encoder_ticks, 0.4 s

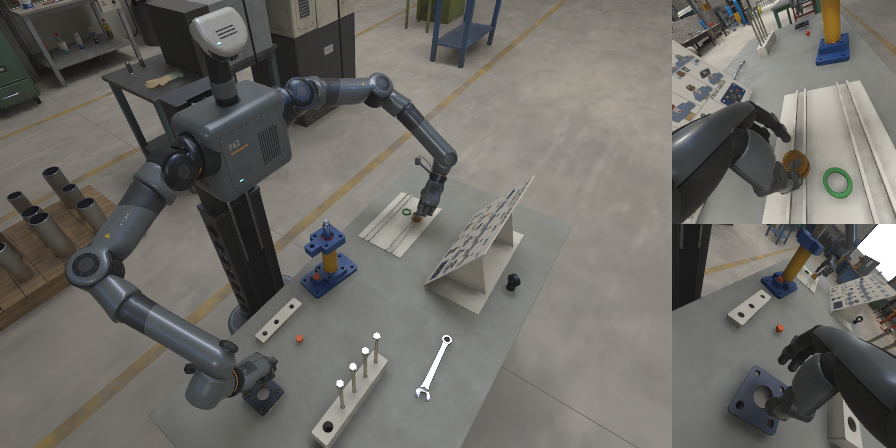R joints 13 75 -33 92 113 -67 -90, 437 -384 871, -1 0 -100, 0 100 0, 50, tips 17 13 124, 27 80 125, 6 80 124, -13 41 67. L joints 43 76 -79 66 146 -61 -89, 436 450 837, -24 -10 -97, -44 90 1, 27, tips 17 -16 124, 26 -76 125, 6 -44 75, -13 -40 67. Torso joints 757. Base. Camera 896 -539 1839, -48 53 -70, 78 63 -6
2197,2897,1675,3098,3337,1288,1025,50,17,13,124,27,80,125,6,80,124,-13,41,67,2538,2914,1153,2802,3714,1356,1033,27,17,-16,124,26,-76,125,6,-44,75,-13,-40,67,757,0,0,2048

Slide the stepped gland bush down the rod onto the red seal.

2197,2898,1676,3099,3338,1288,1025,50,17,13,124,27,80,125,6,80,124,-13,40,67,2505,2895,1194,2784,3688,1354,1033,27,17,-16,124,26,-76,125,6,-44,75,-13,-40,67,757,0,0,2048
